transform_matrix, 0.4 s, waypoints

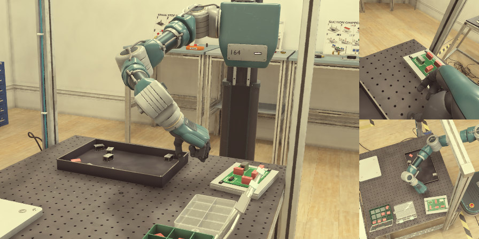R 530 -94 806, -33 -7 -94, -25 97 1, 26, tips 15 19 124, 15 75 126, 6 43 74, -10 40 66, -21 39 60. Base. Camera 1631 70 1205, -95 -17 -26, -19 98 3
matrix: -0.909 -0.254 -0.330 0.530 -0.243 0.967 -0.073 -0.094 0.338 0.014 -0.941 0.806; gripper: 0.026; thumb: 0.015 0.019 0.124; index: 0.015 0.075 0.126; middle: 0.006 0.043 0.074; ring: -0.010 0.040 0.066; little: -0.021 0.039 0.060
base: 0.000 0.000 0.000

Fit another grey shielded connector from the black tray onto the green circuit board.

matrix: -0.770 -0.632 -0.093 0.496 -0.628 0.775 -0.065 -0.206 0.114 0.008 -0.993 0.805; little: -0.021 0.039 0.059
